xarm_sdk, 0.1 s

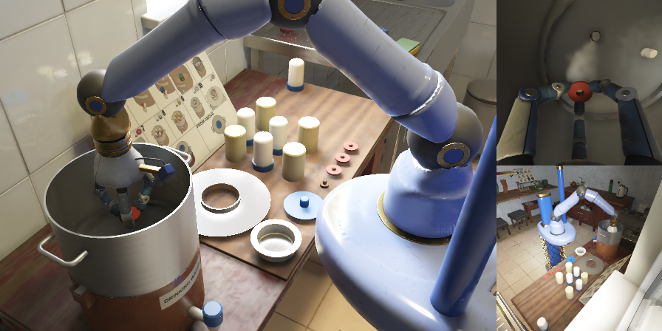R 466 352 186, 0 0 -100, 5 100 0, 33, tips 0 -24 146, 21 14 146, -20 12 146. Base. Camera -144 671 805, 54 -57 -62, -73 -68 -1
arm.set_servo_cartesian([466.3, 352.4, 185.5, -179.8, 0.2, 177.0])
arm.set_gripper_position(196)
arm.move_thumb(0.0, -23.9, 145.9)
arm.move_index(21.4, 13.6, 146.3)
arm.move_middle(-20.4, 12.3, 146.4)
base.move(0.0, 0.0, 0.0)

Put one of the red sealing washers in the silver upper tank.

arm.set_servo_cartesian([465.8, 352.0, 182.5, -179.8, 0.2, 177.0])
arm.set_gripper_position(110)
arm.move_thumb(1.0, -17.0, 143.1)
arm.move_index(8.8, 6.3, 140.5)
arm.move_middle(-10.3, 9.1, 142.4)
base.move(0.0, 0.1, 0.0)
